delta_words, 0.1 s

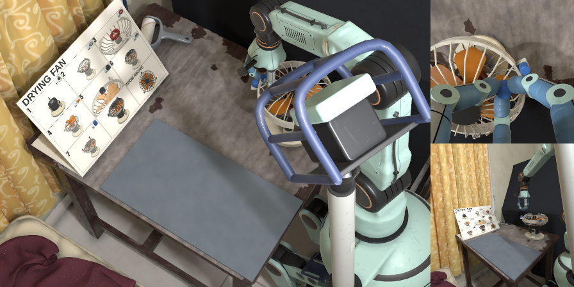R 104 1417 967, -1 100 0, -27 0 96, 10, tips 0 -12 146, 13 8 146, -11 6 146. Base. Camera 1664, -2 88 48, 100 2 0

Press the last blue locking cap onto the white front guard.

R right 49 up 1 away 25 tipright 1 close 10t500510495i487493493m513494493 B500500500
